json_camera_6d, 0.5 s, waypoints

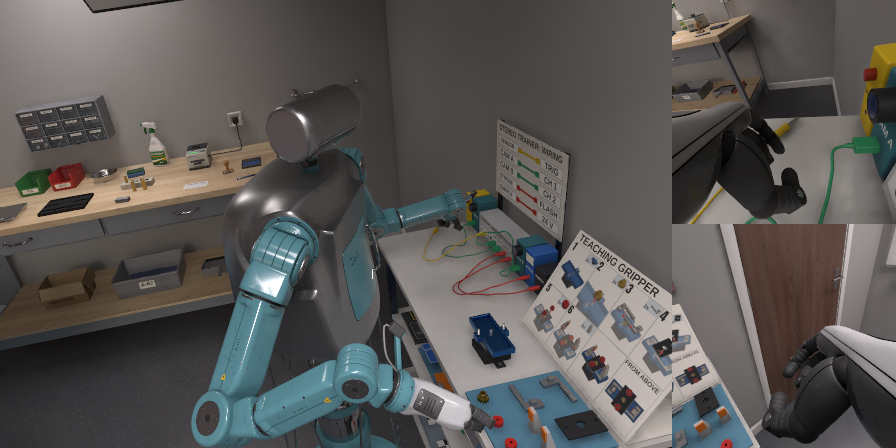R 229 310 813, 63 34 70, 65 26 -71, 12, tips 17 28 106, 18 66 108, 6 43 74. L 430 16 1788, 50 63 59, 61 23 -76, 12, tips 17 -28 106, 17 -66 107, 6 -43 74. Base. Camera 933, -13 -88 -45
{"right": {"position": [0.229, 0.310, 0.813], "rotation": [0.426, -0.903, 0.054, 0.650, 0.264, -0.713], "gripper": 0.012, "thumb": [0.017, 0.028, 0.106], "index": [0.018, 0.066, 0.108], "middle": [0.006, 0.043, 0.074]}, "left": {"position": [0.430, 0.016, 1.788], "rotation": [0.618, -0.739, 0.268, 0.608, 0.233, -0.759], "gripper": 0.012, "thumb": [0.017, -0.028, 0.106], "index": [0.017, -0.066, 0.107], "middle": [0.006, -0.043, 0.074]}, "base": [0.000, 0.000, 0.000]}

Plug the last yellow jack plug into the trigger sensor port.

{"right": {"position": [0.229, 0.310, 0.813], "rotation": [0.426, -0.903, 0.055, 0.650, 0.263, -0.713], "gripper": 0.012, "thumb": [0.017, 0.027, 0.106], "index": [0.018, 0.066, 0.108], "middle": [0.006, 0.044, 0.074]}, "left": {"position": [0.383, 0.014, 1.834], "rotation": [0.377, -0.831, 0.409, 0.849, 0.134, -0.511], "gripper": 0.012, "thumb": [0.017, -0.028, 0.106], "index": [0.017, -0.066, 0.107], "middle": [0.006, -0.043, 0.074]}, "base": [0.000, 0.000, 0.000]}
